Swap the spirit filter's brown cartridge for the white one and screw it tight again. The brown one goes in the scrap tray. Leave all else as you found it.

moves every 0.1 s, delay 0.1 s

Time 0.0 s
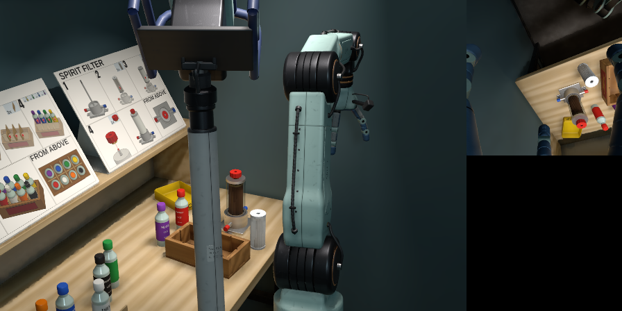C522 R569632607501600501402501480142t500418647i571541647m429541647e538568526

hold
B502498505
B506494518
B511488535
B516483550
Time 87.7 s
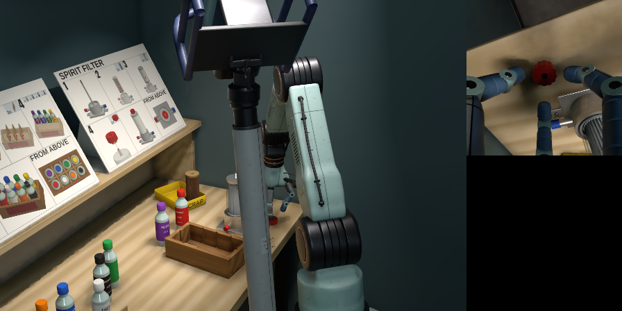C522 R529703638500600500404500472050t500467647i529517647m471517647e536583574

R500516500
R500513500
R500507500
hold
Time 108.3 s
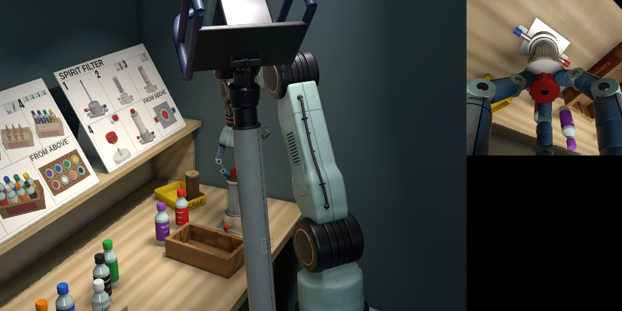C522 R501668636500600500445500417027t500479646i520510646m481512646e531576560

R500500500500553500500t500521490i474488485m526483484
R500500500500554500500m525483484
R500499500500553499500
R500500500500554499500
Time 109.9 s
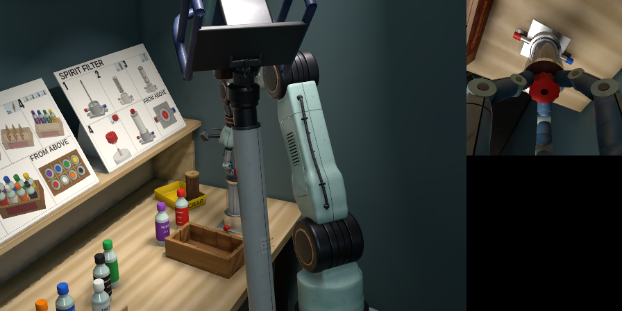C522 R501669636500600500567500575027t500479646i519511646m481511646e531576560

R501500500500553499500
R501500500500553499500
R501500500500555500500
R501500500500553500500
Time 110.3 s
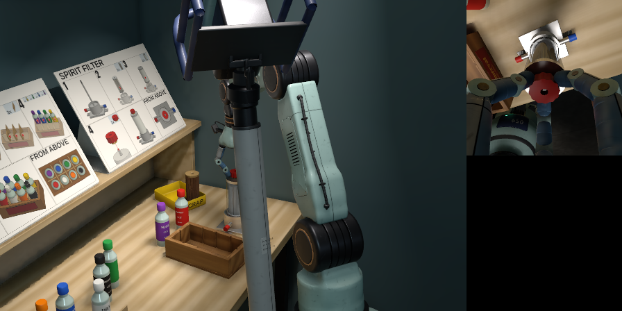C522 R501669636500600500600500502027t500479646i519510646m481511646e531576560

R501500500500553499500
R501500500500553499500t500521489i474489485m524483485
R500500500500550500500
R500500500500531500500
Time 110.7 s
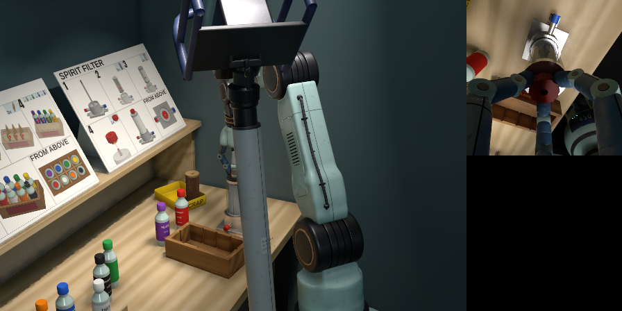C522 R501669636500600500570500428027t500479646i518511646m480510646e531576560

R500500499500510500500
Rt500519491i478490488m522484487
Rt500515493i482492491m518487490
Rt500512495i485494493m515489493
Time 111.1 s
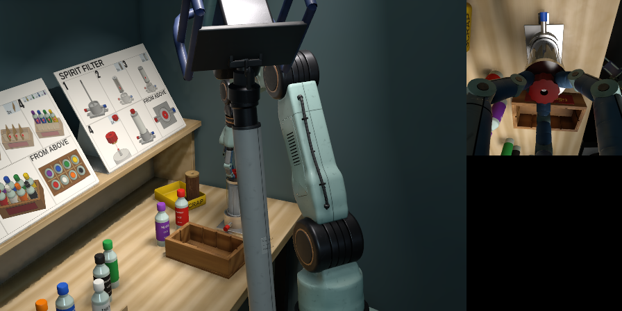C522 R501669636500600500556500417027t500479646i518511646m480510646e531576560

R500500500500498500500t500504498i495498498m505496498
R500500500500493500500t500499500i501501500m499500500
R500500500500475500500t500497500i502501500m498501500
R500500500500456500500t500496500i504502500m497503500
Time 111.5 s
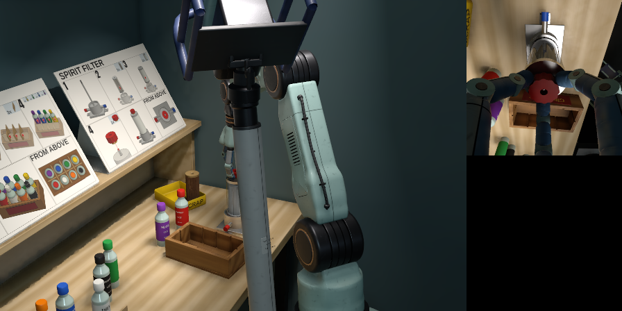C522 R501668636500600500570500428032t500476647i520512646m478511647e531576560

R500500500500448500500t500494499i507503500m495505499
R500500500500447500500t500495500i505502501
R500500500500446500500m497502500
R500500500500447501500m499501500
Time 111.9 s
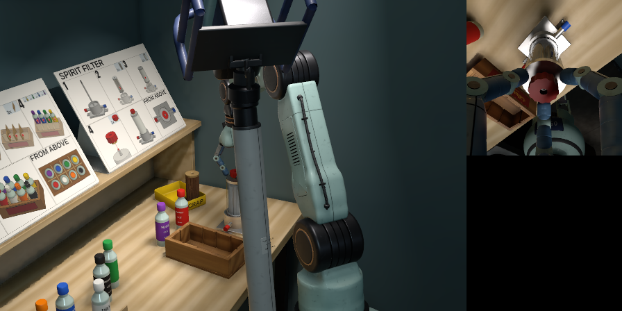C522 R501668636500600500600500501043t500471646i525515647m474515646e531576560

R500500500500447501500
R500500500500447500500m501500500
R500500500500447500500
R500500500500447501500
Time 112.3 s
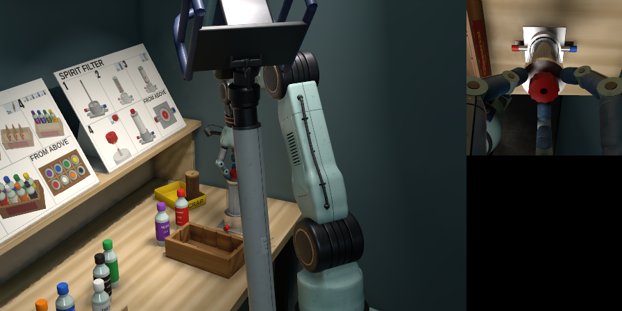C522 R501668636500600500568500574043t500470646i526515647m474515646e531576560

R500500500500447501500
R500500500500446500500
R500500500500446500500
R500500500500445500500
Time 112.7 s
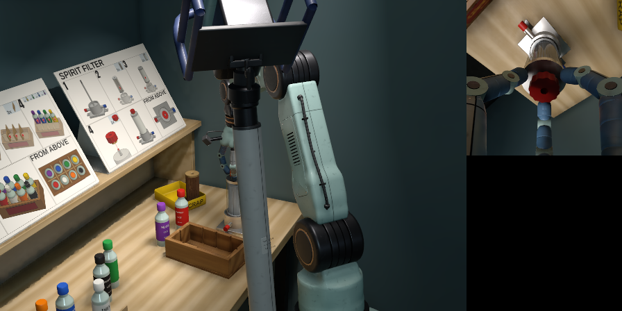C522 R501668636500600500493500600043t500470646i526515647m474515646e531576560

R500500500500446500500
R500500500500447500500
R500500500500446500500
R500500500500446500500
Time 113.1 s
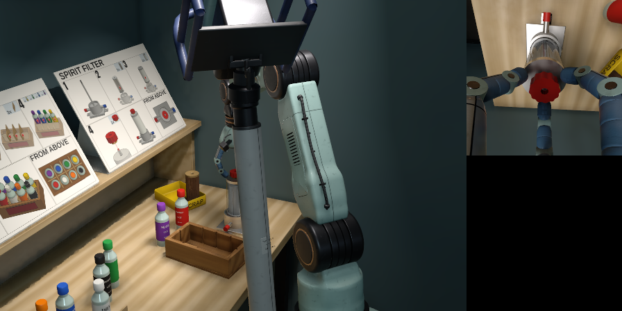C522 R501669636500600500423500563043t500470646i526515647m474515646e531576560

R500500500499446500500
R500500500499446500500
R500500500500447501500
R500500500500446501500
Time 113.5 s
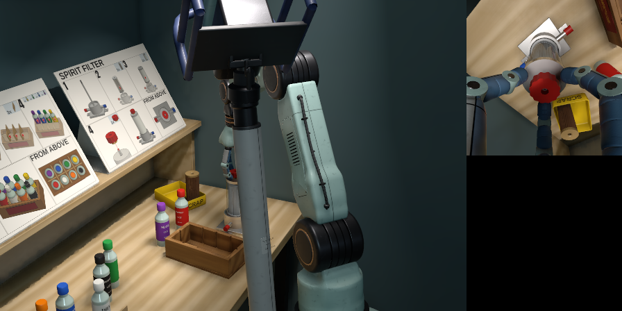C522 R501668636500600500401500486043t500470646i526515647m474515646e531576560

R500500500500447500500
R500500500500446500500
R500500500500446501500
R500500500500447501500t500505500i495497500m504498500
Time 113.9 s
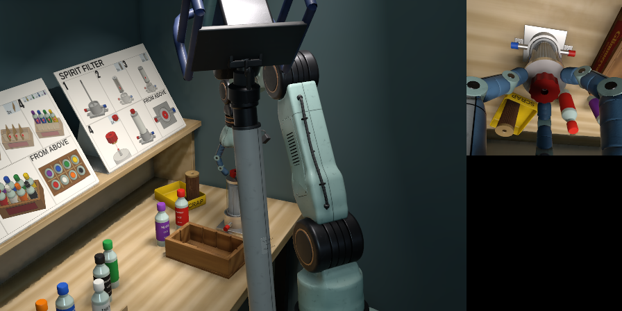C522 R501668636500600500442500418043t500470646i526515647m474515646e531576561

R500500500500447500500
R500500500500450500500t500505500i495497500m504497500
R500500500500469501500t500505500i495497500m504497500
Rt500505500i495497500m504497500
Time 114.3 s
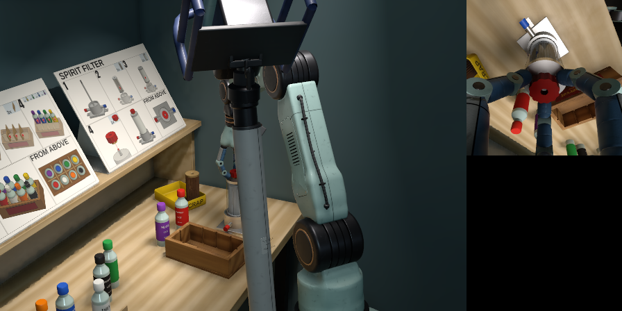C522 R501668636500600500506500400032t500476646i520512647m478512646e531576561

Rt500505500i498499500m504498500
Rt500504498i494496497m505497498
Rt500512494i484490491m515492492
Rt500519490i475485484m524486485
Rt500521489i473484482m526485483
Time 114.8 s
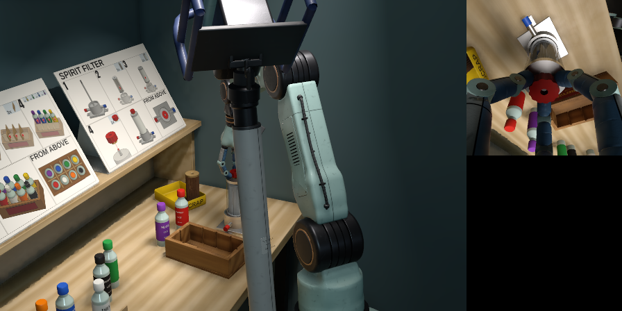C522 R501669636500600500507500400027t500479646i518511646m480511646e531576561

R500500500500503500500i474484483m525486484
R500500500500522499500t500520490m525486485
R500499500500543499500
R500499500500552500500i474485483
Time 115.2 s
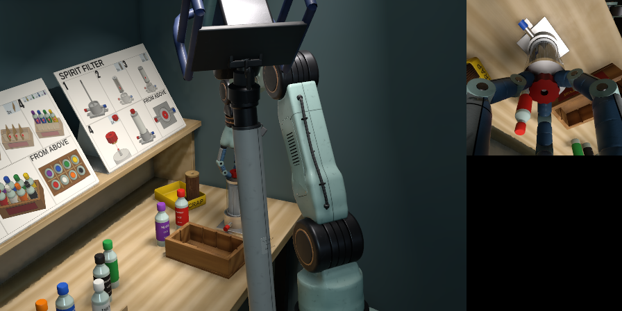C522 R501669636500600500473500404026t500479646i519510646m481512646e531576561

R500500500500553500500
R500500500500555499500
R500499500500554499500
R500499500500555500500
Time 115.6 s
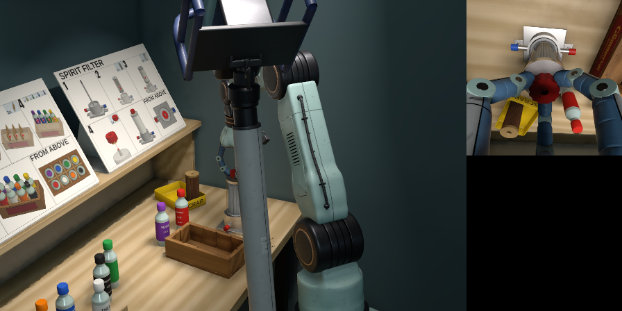C522 R501669636500600500411500454026t500479646i519510646m482512646e531576560

R500500500500554500500i473486483m523484485
R500500500500554499500
R500499500500555499500
R501500500500554500500
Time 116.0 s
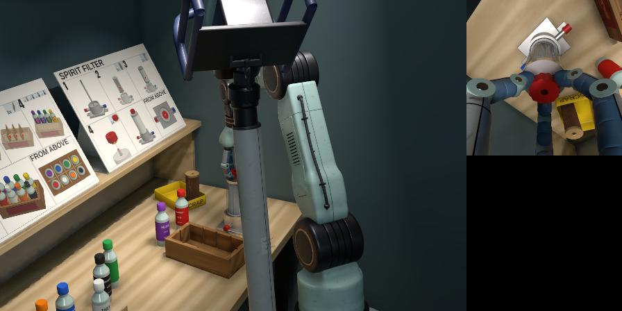C522 R501669636500600500406500534026t500479646i519510646m481511646e531576560

R501500500500554500500
R501499501500555500500
R501500501500554499500
R501500500500554499500
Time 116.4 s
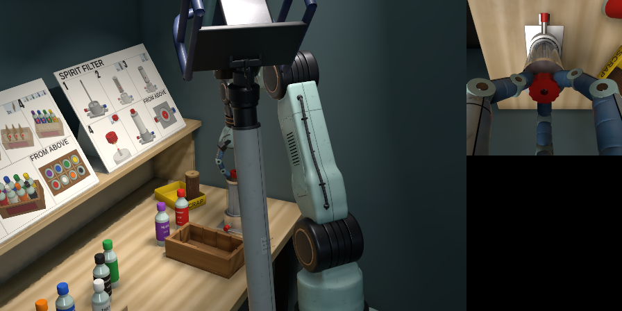C522 R501669636500600500461500592026t500479646i519510646m482511646e531576560

R501500500500554500500
R501500500500554500500
R501499500500554500500i473487483
R501500500500554499500
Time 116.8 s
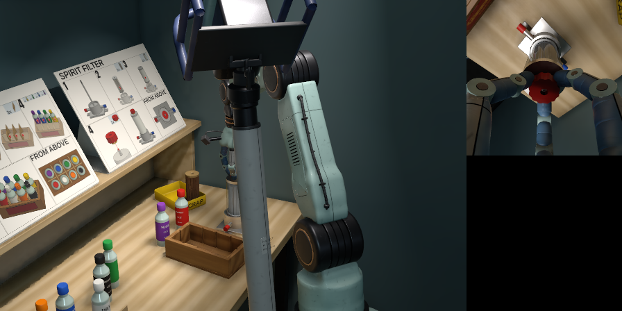C522 R501669636500600500540500592026t500479646i519510646m481511646e531576560

R501500500500554499500
R501500500500554500500
R501500500500554500500
R501500500500553500500
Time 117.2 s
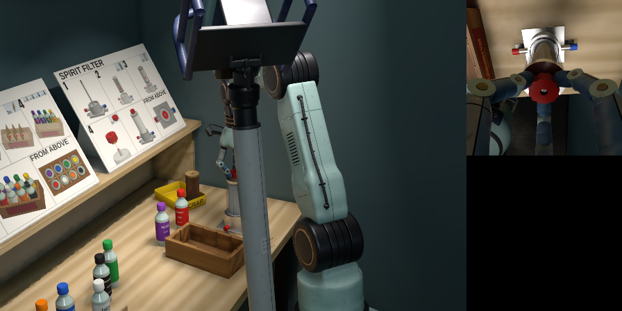C522 R501669636500600500595500532026t500479646i518510646m481511646e531576560

R501500500500553499500
R501499500500555499500
R501500500500555500500
R501500500500554500500
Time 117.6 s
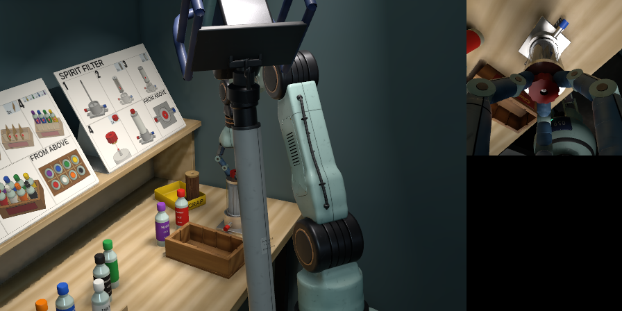C522 R501669636500600500588500452026t500479646i518510646m481510646e531576560

R500499500500549500500
R500500500500530500500
R500500500500510500500
Rt500518492i477488487m521487488
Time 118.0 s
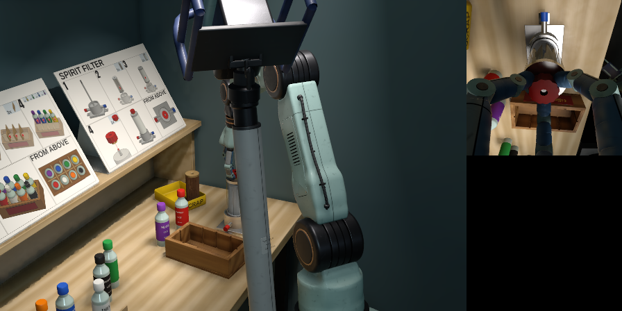C522 R501669636500600500556501417026t500479646i518511646m481511646e531576560

Rt500514493i481491490m517489491
hold
Rt500514494
hold
hold
R500501500
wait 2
R500500500500499500500t500507497i490495496m509495496
R500500500500494500500t500501500i499500500m501500500
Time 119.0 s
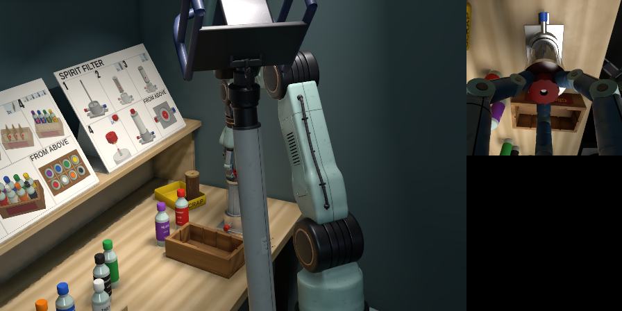C522 R501669636500600500557501418027t500478646i518511646m480511646e531576560

R500501500500476500500t500498500i502501500m498501500
R500501500500458500500t500496500i504502500m497502500
R500501500500450500500t500493500i507503500m495504500
R500500500500448500500t500493500i507503500m495504500
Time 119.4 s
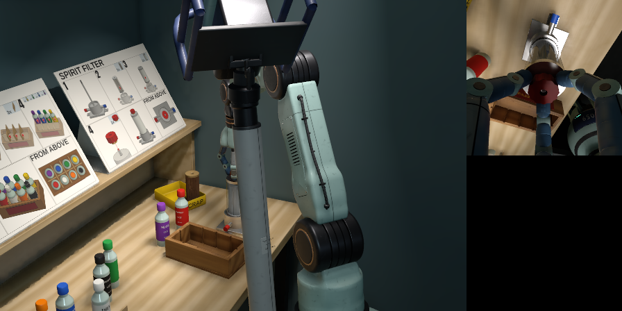C522 R501669636500600500591500458036t500474646i522513646m477512646e531576560

R500500500500448500500t500496500i505502500m497503500
R500500500500448500500i502501500m499501500
R500500500500450501500
R500500500500450501500
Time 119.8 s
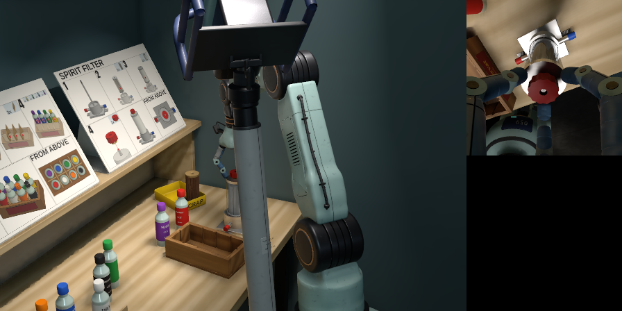C522 R501669636500600500594500534044t500470646i526515646m474515646e531576560

R500500500500448500500
R500500500500449500500
R500500500500449500500
R500500500500449500500
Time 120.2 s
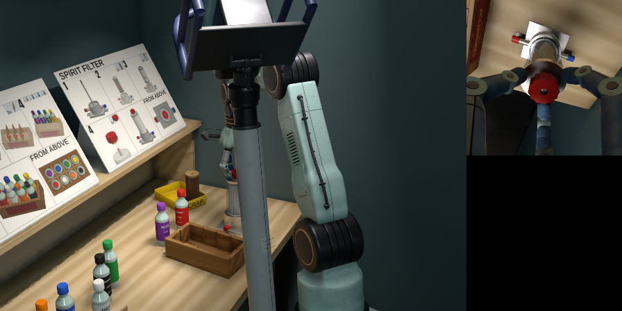C522 R501669636500600500542500591044t500470646i526515646m474515646e531576560

R500500500499449500500
R500500500499450500500
R500500500500449501500
R500500500500450501500
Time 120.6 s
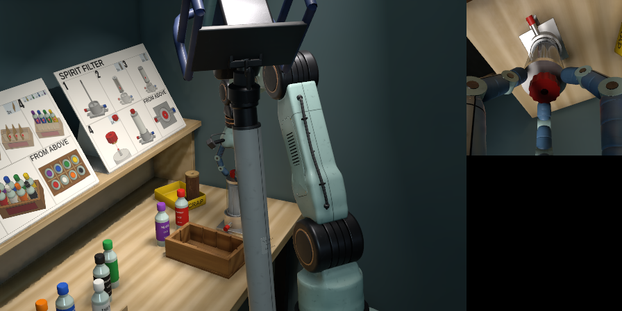C522 R501669636500600500466500594044t500470646i526515646m474515646e531576560

R500500500500450500500
R500500500500448500500
R500500500500448500500
R500500500500449501500
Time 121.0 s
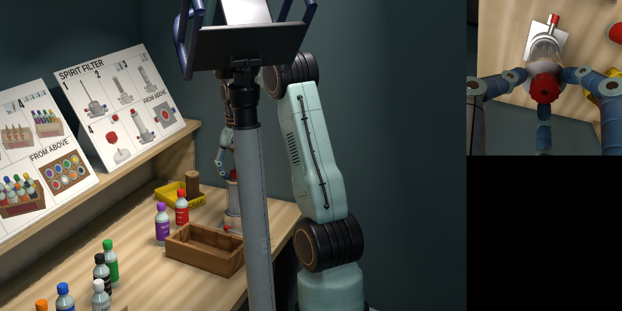C522 R501669636500600500410500543044t500470646i526515646m474515646e531576561

R500500500500450501500
R500500500500449500500
R500500500500449500500
R500500500500453500500
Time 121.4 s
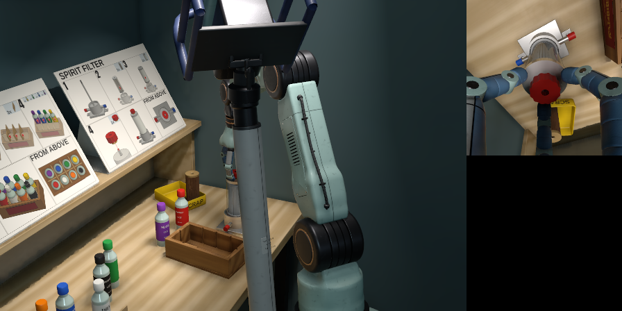C522 R501669636500600500405500468044t500470646i526515646m474515646e531576561

R500500500500471500500
R500500500500491500500
hold
Rt500504500i496498500m504498500
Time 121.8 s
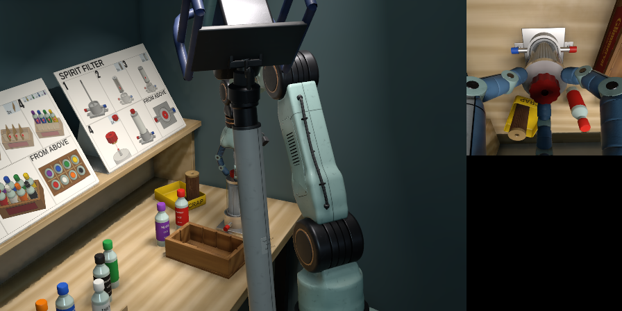C522 R501669636500600500417500444044t500470646i526515646m474515646e531576561

hold
Rt500504500i496498500
Rt500504500i496497500m504498500
Rt500504500i496497500m504498500
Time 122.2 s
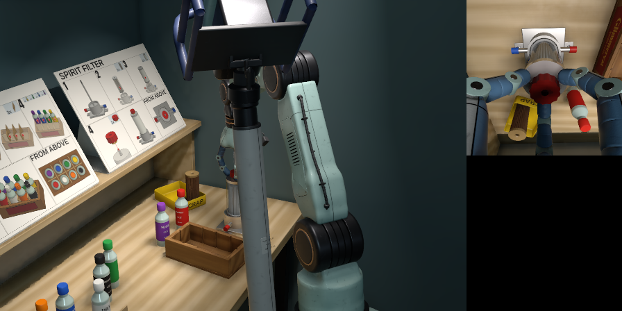C522 R501669636500600500417500444035t500474646i522513647m478513646e531576561

Rt500504500i496498500
Rt500504500i498499500m499500500
Rt500502500i500501500m499500500
Rt500511495i484491492m515491492
Rt500521488i471483481m529483482
R499500500500503500500t500522488i471483481m529483482
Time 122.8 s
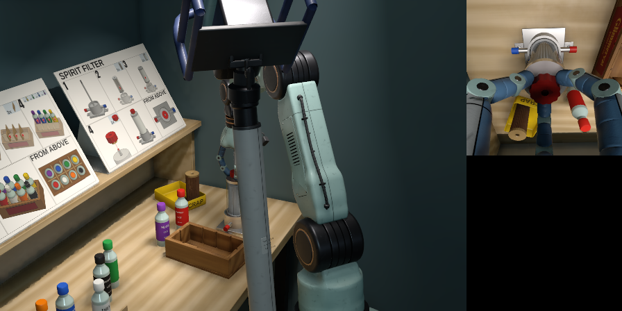C522 R501669636500600500417500444028t500479646i519511646m480512646e531576561

R500500500500523500500
R500500500500544500500i471484481
R500499500500553500500t500523488i469483479m529483481
R500499500500554499500t500526485i466481475m532481477
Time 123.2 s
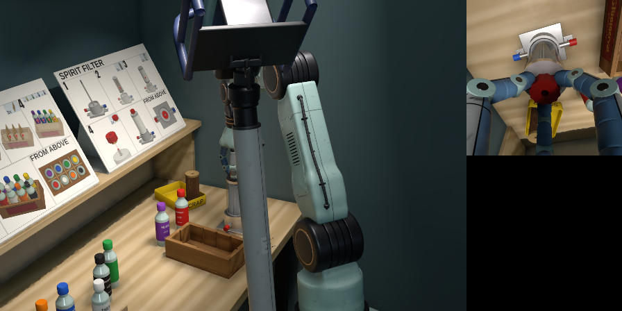C522 R501669636500600500401500486026t500479645i519510646m481511645e531576561

R500500500500554499500t500529482i463480470m535479473
R500500500500554500500
R500499500500555500500
R500499501500553499500
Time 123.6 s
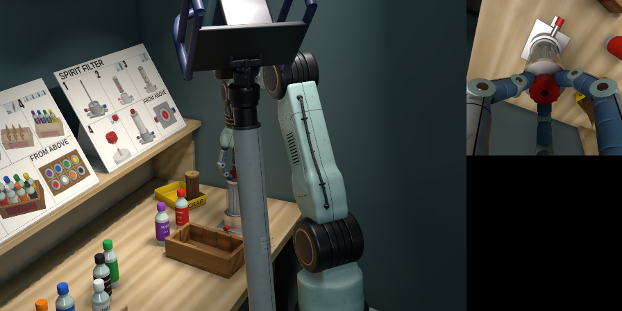C522 R501669636500600500422500563026t500480645i519510646m481511645e531576561

R500499501500543499500
R500499501500530500500
R500499501500526500500
R500499501500525500500
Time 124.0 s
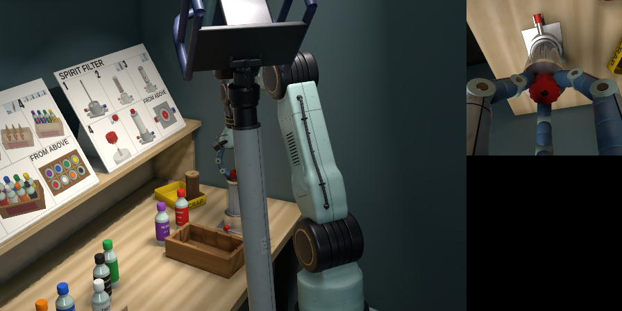C522 R501669636500600500471500596026t500480645i519510646m482511645e531576561

R500499501500525500500
R501499501500524500500
R501499501500525499500
R501499501500525499500
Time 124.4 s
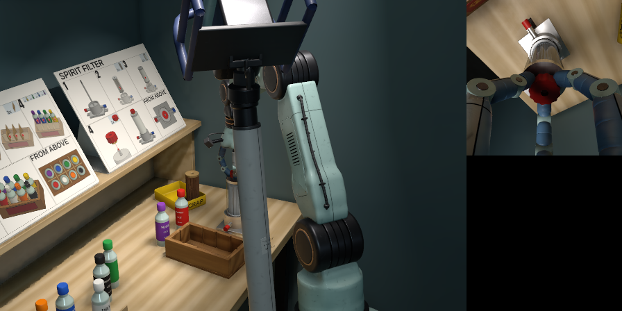C522 R501669636500600500509500600026t500480645i519510646m481511645e531576561

R501499501500524500500
R501499501500525500500
R501499501500525500500
R501499500500525500500
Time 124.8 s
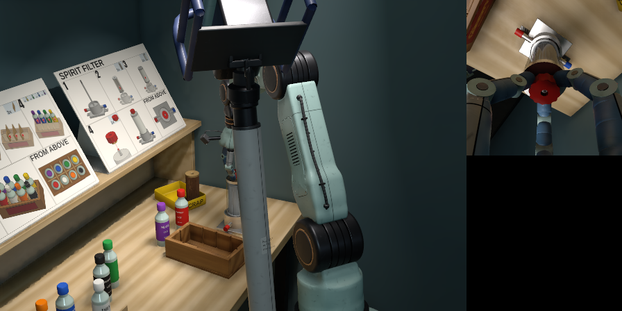C522 R501669636500600500545500589026t500480645i519510646m481511645e531576561

R501499500500525499500
R501499501500525499500
R501499501500525500500
R501499500500525500500
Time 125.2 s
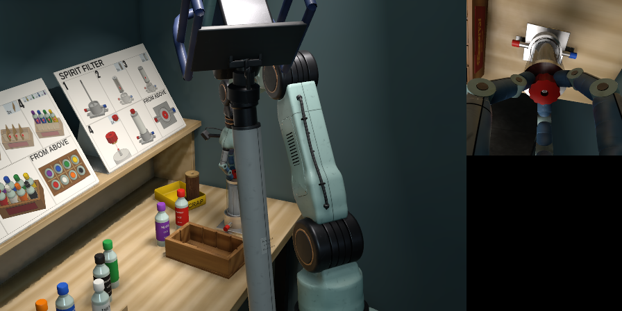C522 R501669636500600500575500566026t500480645i519510646m481511645e531576561

R501499500500525500500
R501499500500525499500
R501499500500525499500
R501499501500524500500
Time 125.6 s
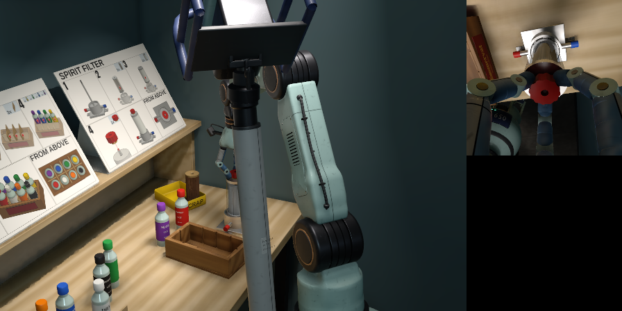C522 R501669636500600500594500533026t500480645i520508646m483512645e531576561

R501499501500525500500i461483471m532477474
R501499501500524500500
R501499501500519500500
R501499501500512500500t501529482i460485471m530475474
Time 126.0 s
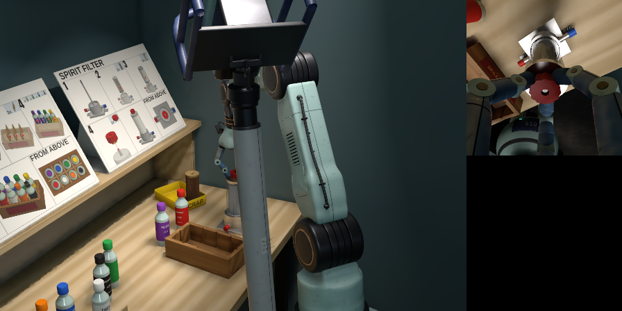C522 R501669635500600500600500499026t500479645i521507646m484514645e531576561

R501499501500509499500
R501499501500509499500t501529482i459487471m529472474
R501499500500509500500
R501499500500509500500t501529482i459490471m529470473
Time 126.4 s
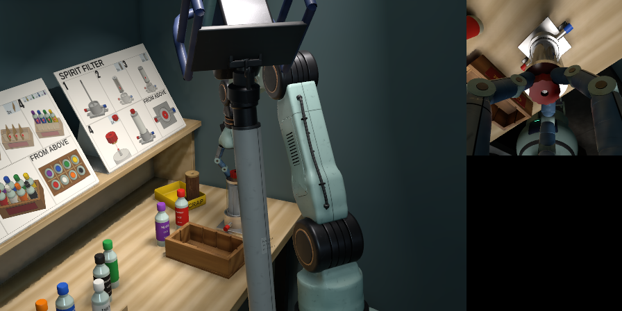C522 R501670636500600500599500484026t500480645i520505645m485516645e531576561

R501499500500509500500t501529482i459491471m528468473
R501499499500509500500t501529482i458493471
R500500500500500500500t501529482m527466472
hold
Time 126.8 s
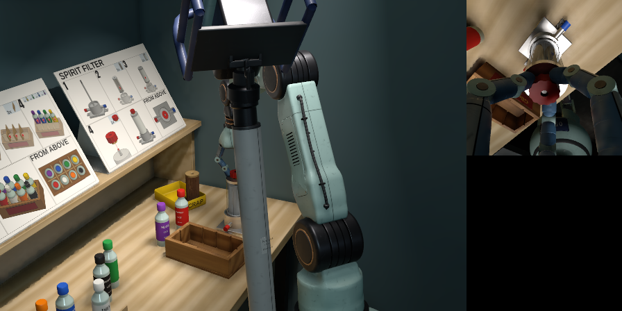C522 R501670636500600500597500474026t500480645i520504645m485516645e531576561

Rt501529482i458494471m527465472
Rt501529482i458494471
Rt501529482i457495471m527464471
Rt501527484i458493472m527465472
Rt501514494i477496489m515481490
R500500499500502500500t500499500i500499500m501500500
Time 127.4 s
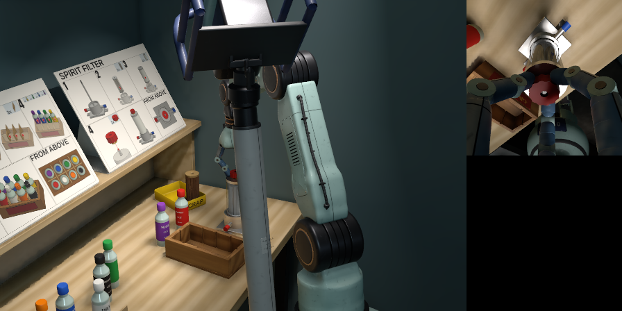C522 R501670636500600500598500478026t500480645i519505645m484516646e531576561

Rt500498500i502501500m498501500
Rt500496500i503503500m496502500
Rt500491500i507509500m490502500
Rt500488500i509510500m489502500
